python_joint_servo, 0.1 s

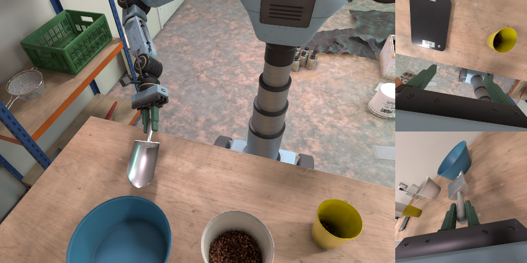R joints -14 70 -19 122 1 -16 -90, 431 -307 83, 84 37 -41, 14 -86 -48, 21. L joints 88 60 -75 96 -90 103 -144, 460 359 246, 0 0 -100, 0 -100 0, 110. Torso joints 368. Camera 880 48 684, -60 -27 -75, -34 94 -7
right.servo_j([-0.238, 1.216, -0.328, 2.130, 0.016, -0.281, -1.567])
right.gripper.move(0.021)
left.servo_j([1.528, 1.045, -1.303, 1.667, -1.569, 1.802, -2.521])
left.gripper.move(0.110)
torso.move(0.368)

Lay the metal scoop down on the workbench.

right.servo_j([-0.295, 1.135, -0.294, 2.027, -0.117, -0.216, -1.620])
right.gripper.move(0.000)
